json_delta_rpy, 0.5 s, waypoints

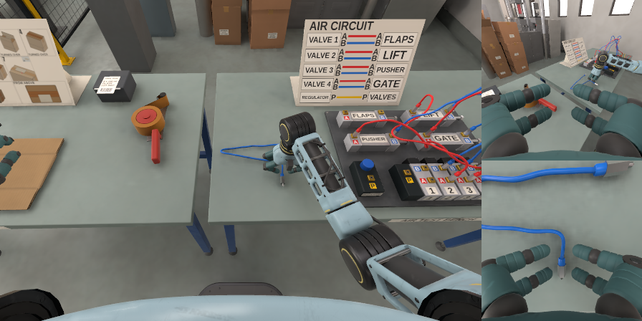R 502 -136 842, 8 -1 -100, -2 -100 0, 26, tips 19 -22 110, 19 21 109, -19 21 109, -19 -21 109. L 374 401 1164, 67 -71 -21, -73 -68 1, 26, tips 19 21 109, 19 -21 109, -19 -21 109, -19 21 109. Base. Head 0 57. Camera 123 2 1478, 54 0 -84, 0 -100 0

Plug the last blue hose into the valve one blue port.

{"right": {"position": {"x": 3.0, "y": -0.9, "z": -16.4}, "rotation": {"roll": -0.1, "pitch": 0.0, "yaw": -2.0}, "thumb": {"thumb_x": 0.0, "thumb_y": -0.7, "thumb_z": -0.5}, "index": {"index_x": 0.0, "index_y": 0.4, "index_z": -0.1}, "middle": {"middle_x": 0.0, "middle_y": 0.2, "middle_z": 0.1}, "ring": {"ring_x": 0.0, "ring_y": -0.1, "ring_z": -0.3}}, "left": {"position": {"x": -0.1, "y": 0.0, "z": 0.0}, "rotation": {"roll": 0.1, "pitch": 0.0, "yaw": 0.0}, "thumb": {"thumb_x": 0.0, "thumb_y": 0.6, "thumb_z": 0.0}, "index": {"index_x": 0.0, "index_y": -0.9, "index_z": -0.4}, "middle": {"middle_x": 0.0, "middle_y": 0.2, "middle_z": -0.1}, "ring": {"ring_x": 0.0, "ring_y": 0.3, "ring_z": 0.0}}, "base": {"forward": 0.0, "left": 0.1, "turn_left": 0.0}, "head": {"pan": -0.1, "tilt": -0.1}}
